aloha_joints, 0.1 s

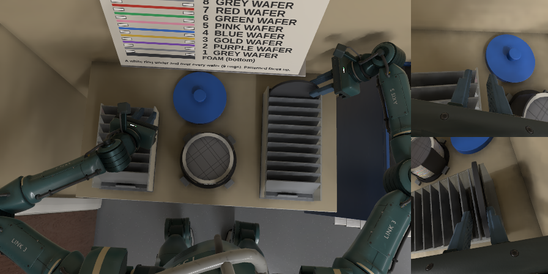R joints 82 37 -91 44 -50 88 -83, 570 -258 977, -16 62 -77, 98 -1 -21, 24. L joints 60 66 -74 131 39 -63 -122, 463 205 992, 65 -18 -74, -26 -97 1, 25. Torso joints 446. Base. Camera 239 29 1957, 17 1 -98, 6 -100 0
[1.051, 1.148, -1.290, 2.290, 0.684, -1.094, -2.132, 0.23, 1.427, 0.652, -1.593, 0.764, -0.880, 1.535, -1.448, 0.22, 0.446, 0.000, 0.000, 0.000]

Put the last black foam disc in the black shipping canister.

[1.051, 1.148, -1.290, 2.291, 0.684, -1.094, -2.132, 0.23, 1.429, 0.659, -1.593, 0.773, -0.880, 1.535, -1.446, 0.22, 0.446, 0.000, 0.000, 0.000]
